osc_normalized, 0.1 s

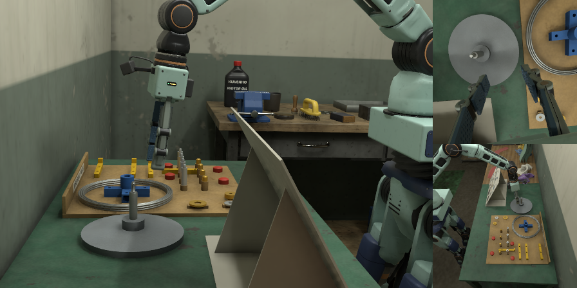R 641 119 1004, 14 2 -99, 16 -99 0, 61. Base. Camera 640 1147 1249, -12 -97 -21, -99 11 4

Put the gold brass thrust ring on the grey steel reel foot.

[-0.046, -0.068, -0.002, -0.010, 0.030, -0.031, 0.06, 0.000, 0.000, 0.000]
